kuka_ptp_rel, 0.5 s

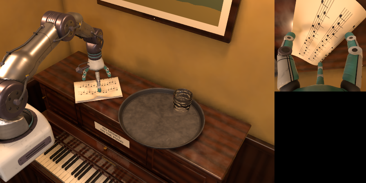R joints -13 68 62 50 -36, 526 113 1165, -1 0 -100, 65 76 -1, 119, tips 0 -69 123, 59 34 123, -59 34 123. Torso joints 982. Camera -166 -610 1892, 63 46 -63, 59 -81 1

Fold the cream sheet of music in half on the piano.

PTP_REL {A1 -0.03, A2 1.21, A3 -0.77, A4 -0.40, A5 0.36}
